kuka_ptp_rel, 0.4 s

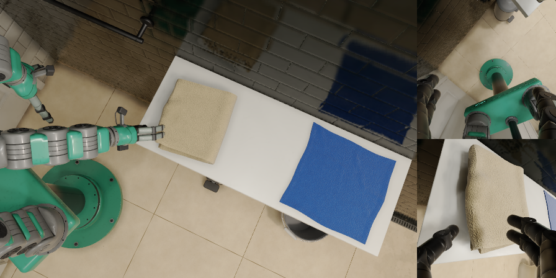R joints 11 -3 -25 32 77 11 -1, 582 -304 1101, 67 -27 -69, 33 -73 60, 68, tips 0 -48 146, 12 37 147, -12 36 147. L joints -33 5 -1 12 1 39 94, 433 -51 1248, 0 0 -100, -50 -86 0, 126, tips 0 75 145, 12 -74 147, -12 -74 147. Camera 525 -603 2175, 14 14 -98, 69 -72 0

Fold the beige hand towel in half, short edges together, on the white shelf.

R: PTP_REL {A1 -2.86, A2 1.54, A3 3.52, A4 0.75, A5 0.67, A6 -3.31, A7 -3.56}
R: GRIP(49.4)
R: SET_thumb({thumb_x 0.0, thumb_y 8.8, thumb_z 0.0})
R: SET_index({index_x 0.0, index_y -1.2, index_z 0.0})
R: SET_middle({middle_x 0.0, middle_y -1.5, middle_z 0.1})
